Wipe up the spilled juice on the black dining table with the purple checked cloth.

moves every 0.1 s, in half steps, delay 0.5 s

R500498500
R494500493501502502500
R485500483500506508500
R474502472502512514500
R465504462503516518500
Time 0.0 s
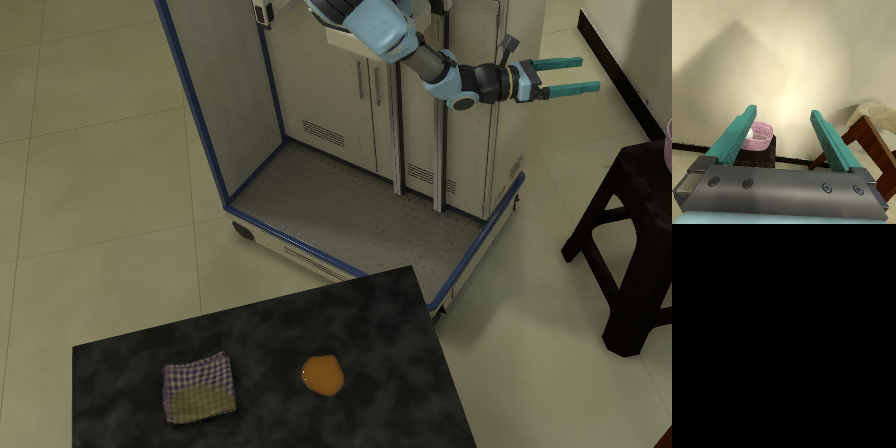C550 R597746537599507513514485402080e482670514

R455504450504518522500
R447504442504522528500
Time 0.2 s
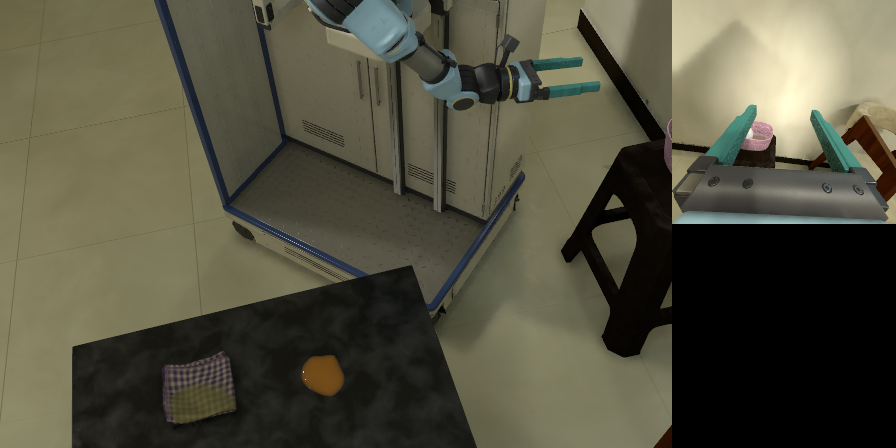C550 R596746536599507512513485402080e481670514

R444506439506526528500
R439506436507526527500
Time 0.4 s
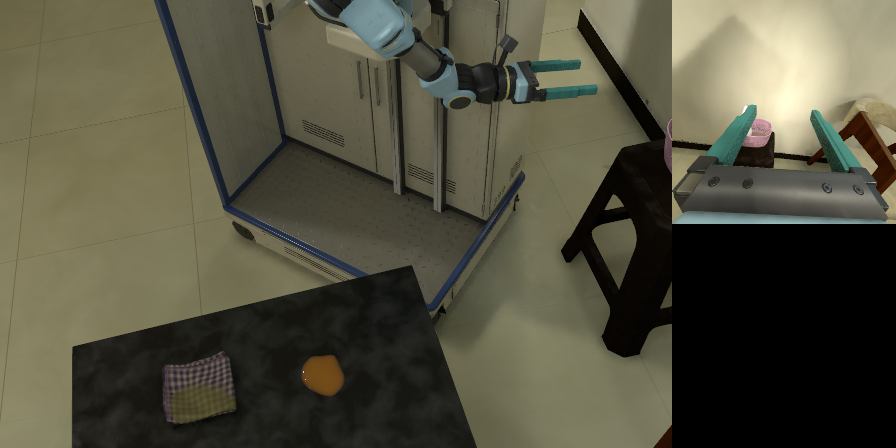C550 R595747534599511510511485402080e481668515

R437506436509526526500
R435506437509526526500e495452564
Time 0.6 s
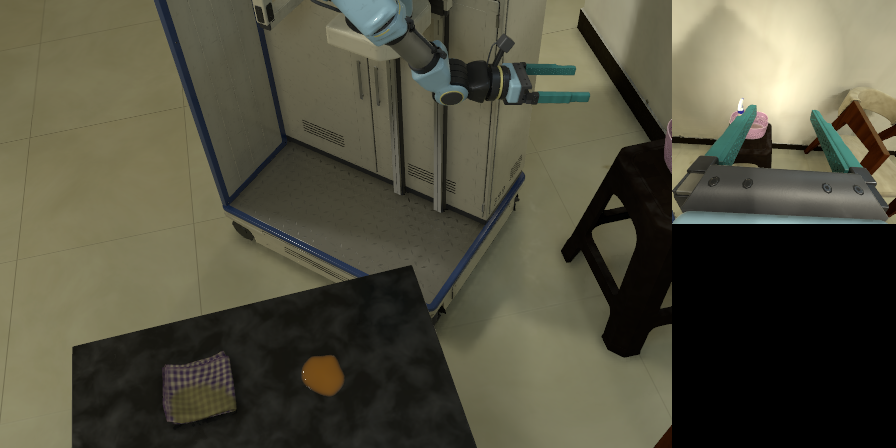C550 R590747530598518504506488401080e479663519

R435508437509528526500e496460555
R433506438511528524500e499466550
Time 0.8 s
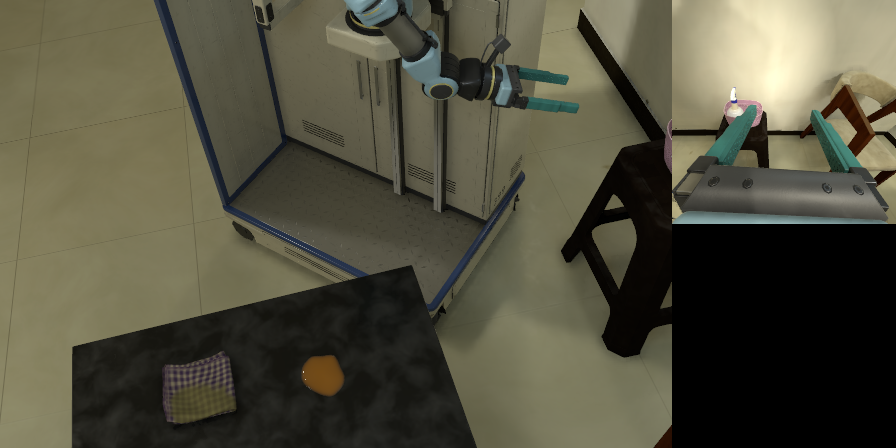C550 R583748522595530493496490401080e477651530

R429506437510528522500e500472546
R424506436512530522500e496478538
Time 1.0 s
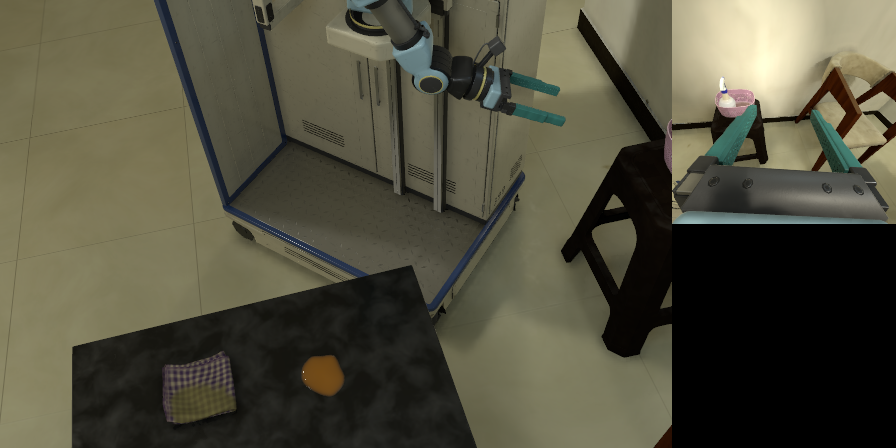C550 R576749515591540486488493401080e476645537

R421506432512532520500e492484531
R419508433511532518500
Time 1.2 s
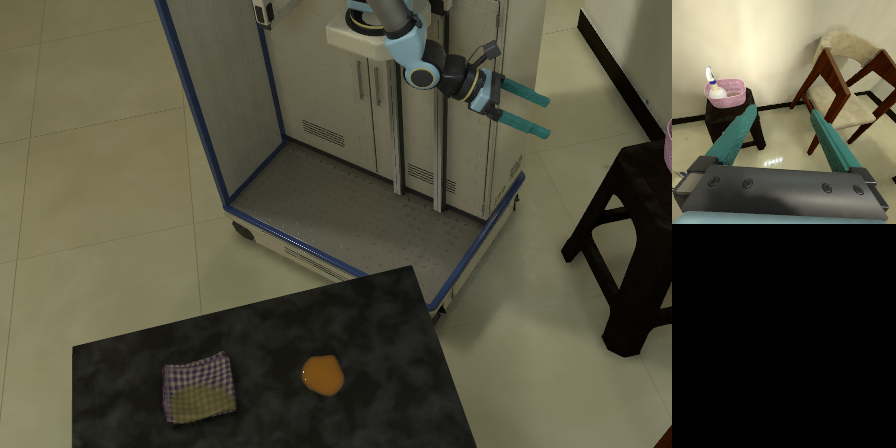C550 R571750510586547481481494402080e476643540

R415508432511532516500
R408506430510534514500
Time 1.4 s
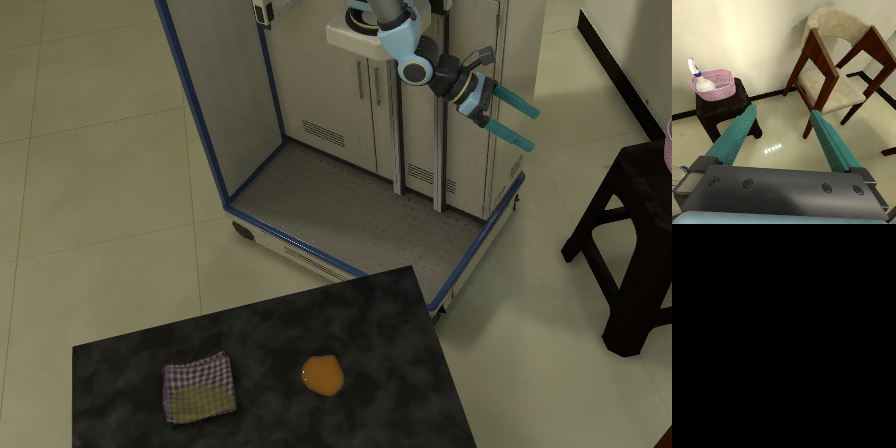C550 R562751501578556472469496405080e475638548

R406508430509536510500
R405508433506534507500e470510498
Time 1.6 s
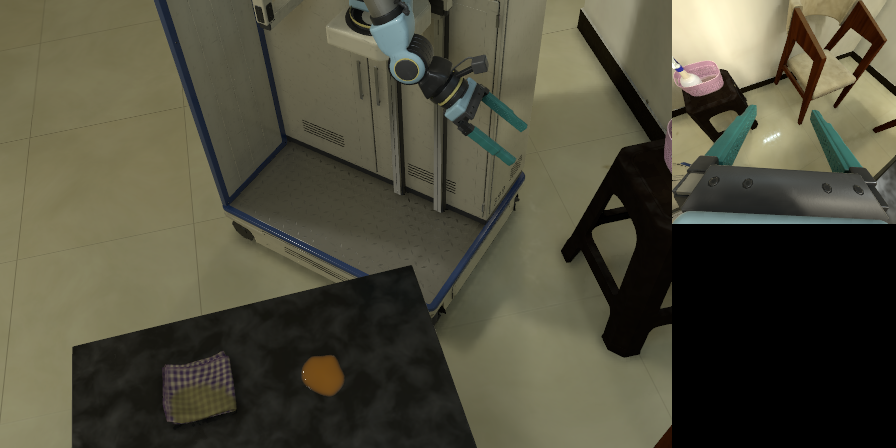C550 R553752494570563466458498409080e474637551

R403508433503534503500
R403508433502534501500
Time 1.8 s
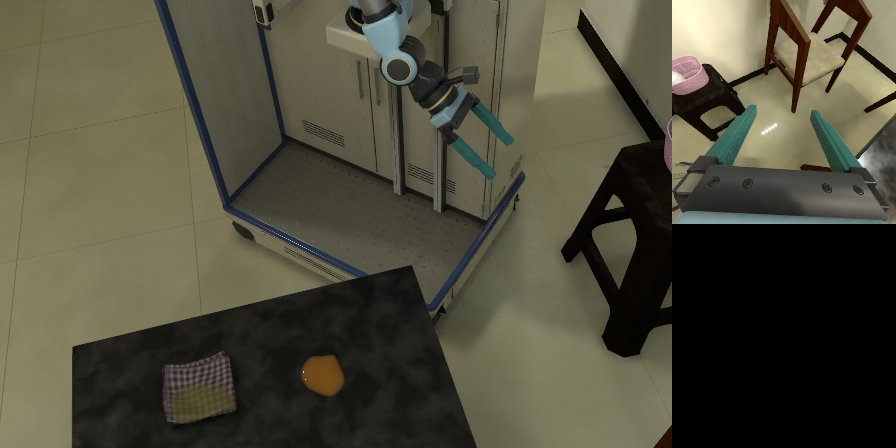C550 R544753486562569461448499415080e472636553

R406508437501532502500
R402508438501532502500
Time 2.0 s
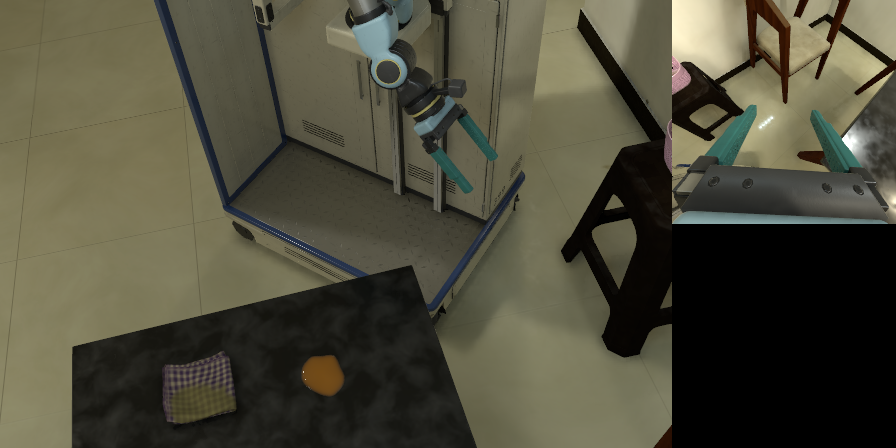C550 R537753481556572458440499420080e471636553

R402508440500532500500
R399510441498534501500
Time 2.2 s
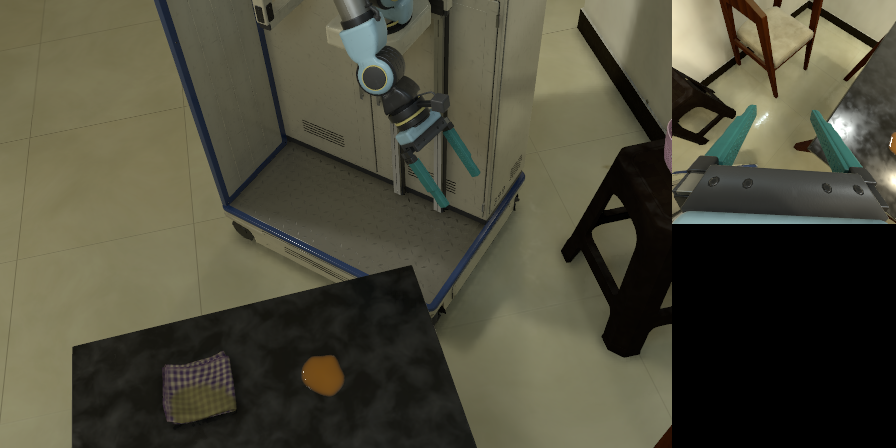C550 R524755471547574451428500431080e467638552

R399512443499532502500
R398510445499532502500
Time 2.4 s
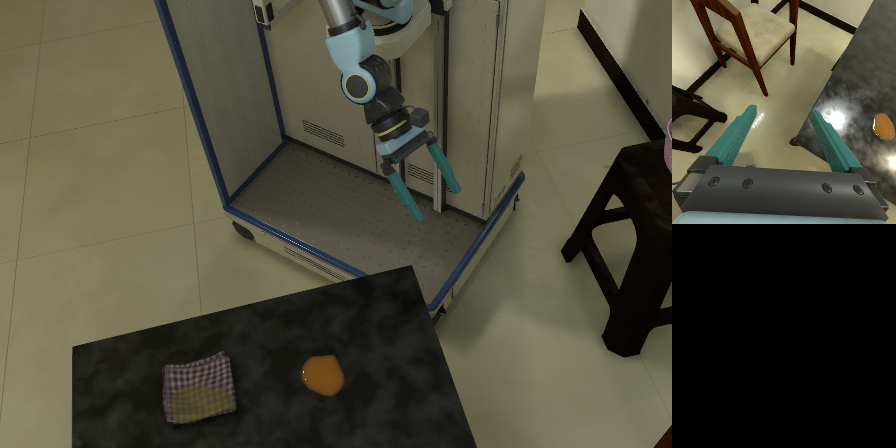C550 R514756464541574446420500440080e465639551

R394512448500534500500
R394512448500534500500
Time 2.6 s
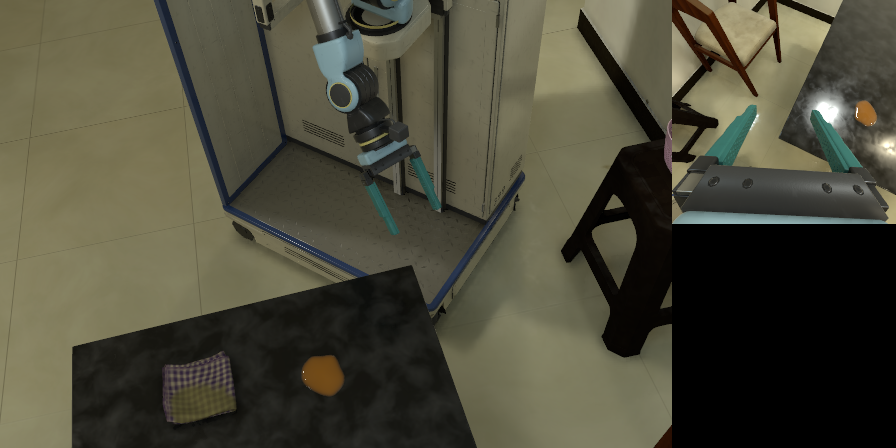C550 R503757458534574442413501450080e464641550

R395516450500532500500
R396514454499532502484
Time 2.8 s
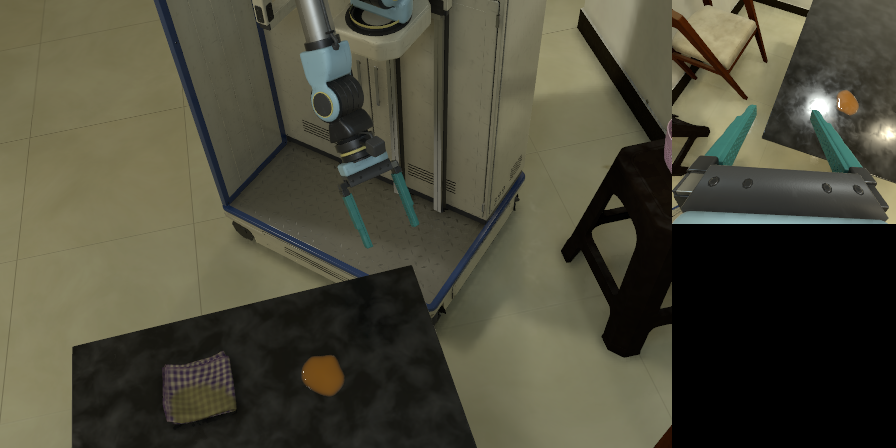C550 R495758453528574439409500458080e465641548

R395516456499534502500
R395516458498534501500
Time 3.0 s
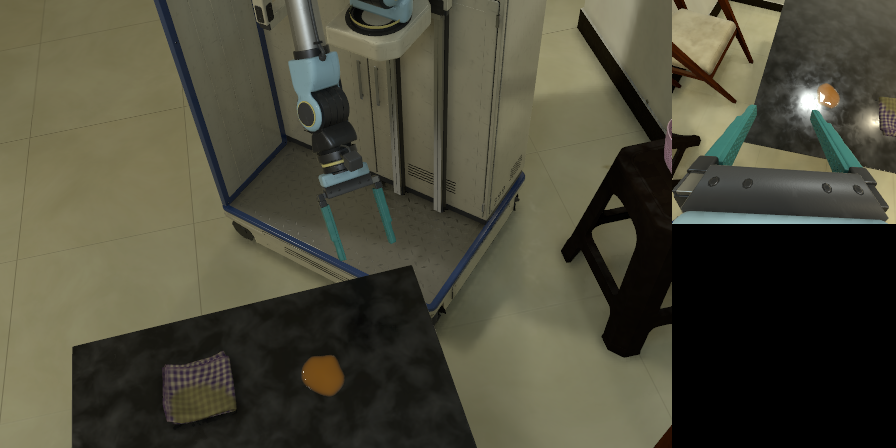C550 R481760446519574436404500472080e465644544

R392518461500534500500
R392518463501532502500
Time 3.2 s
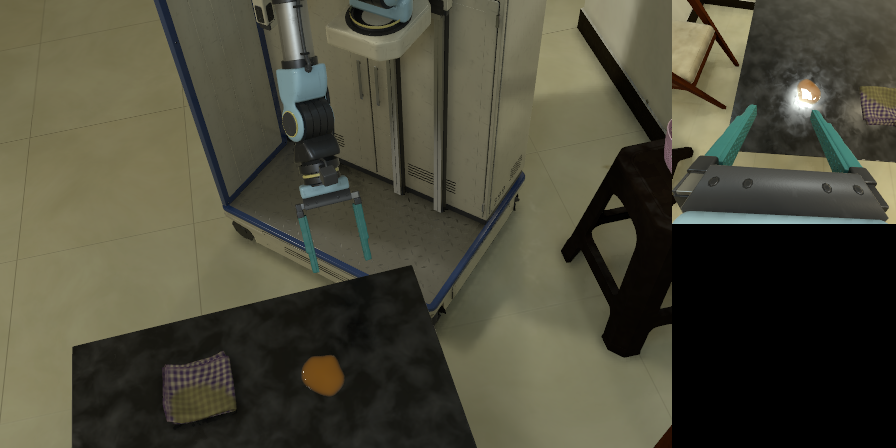C550 R470762440512574434401501484080e463647541

R392520463499532502500
R393520467498532501500
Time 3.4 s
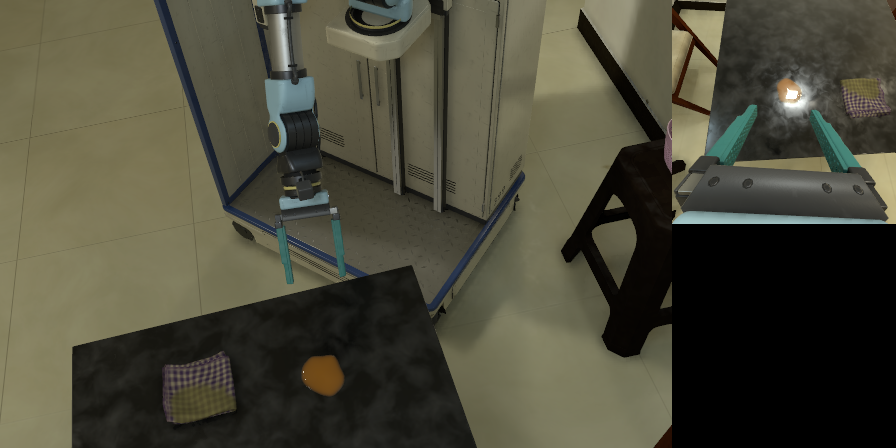C550 R459764435503574433400500496069e464650537

R399520472500532500500
R411518477501528502500
